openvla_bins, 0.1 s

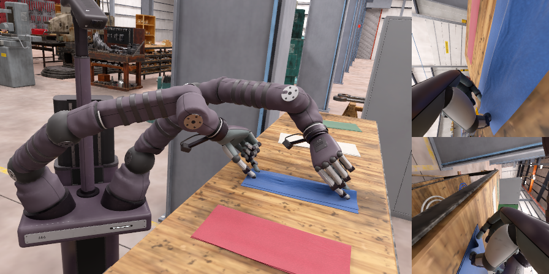R 133 94 892, 61 79 -2, 38 -27 88, 16, tips 13 16 140, 14 61 141, 6 35 80, -8 33 70, -22 32 63. L 351 138 810, 59 80 -3, 39 -26 88, 14, tips 14 -19 140, 15 -61 141, 6 -35 79, -9 -32 70, -22 -32 63. Camera 1575, 7 -95 -32

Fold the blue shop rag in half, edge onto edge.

128 128 129 128 128 128 20 128 129 128 128 127 128 128 128 128 128 128 128 128 128 128 129 128 129 128 128 128 14 128 127 128 128 129 128 128 128 128 128 128 128 128 128 128
